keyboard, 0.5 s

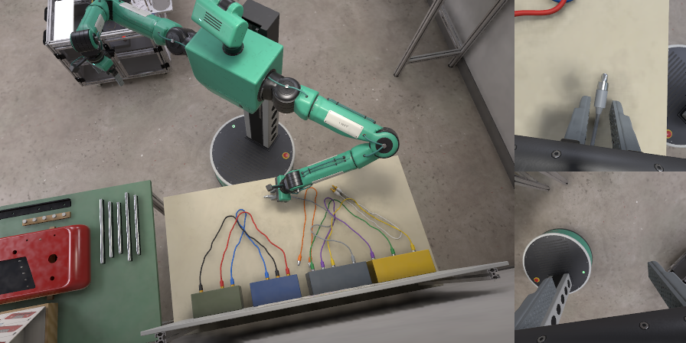R -643 1171 857, 0 100 0, -85 0 53, 110. L 32 1515 441, -42 91 -3, -6 0 100, 24. Base. Camera 1546, -3 94 35, 100 3 0

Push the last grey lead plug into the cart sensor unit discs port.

R> w1 L> a6 f13
